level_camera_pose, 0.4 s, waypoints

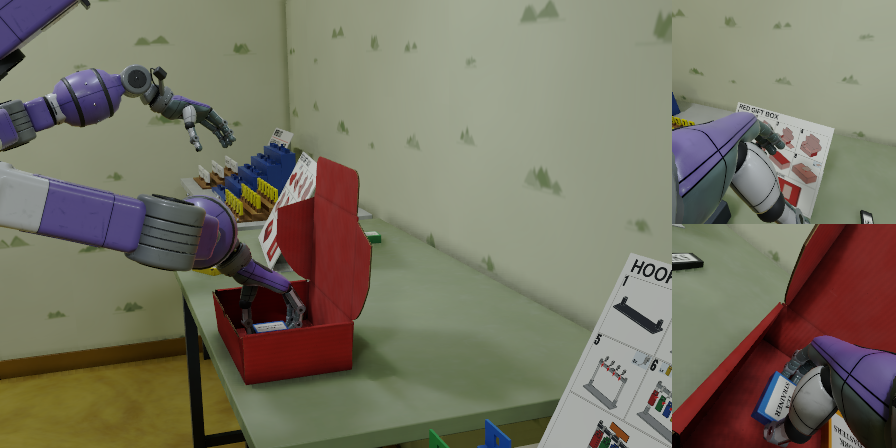R -133 484 1374, 0 100 0, 95 0 30, 55, tips 15 12 125, 22 82 125, 4 82 125, -12 82 122. L -284 195 1831, 50 81 -30, -60 7 -80, 88, tips 15 5 124, 21 -98 125, 4 -98 125, -12 -98 122. Base. Camera 1305, -1 21 98, 100 3 0
R467621594500600500595500530055t500500500i500500500m500500500r500500500 L429549708550581470440507420088t500500500i500500500m500500500r500500500 B500500500

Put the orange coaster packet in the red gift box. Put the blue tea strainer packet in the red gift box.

R467621594500600500595500530057t500498500i500501500m500502500r500502500 L429549708550582470440507420088i500499500m500499500r500499500
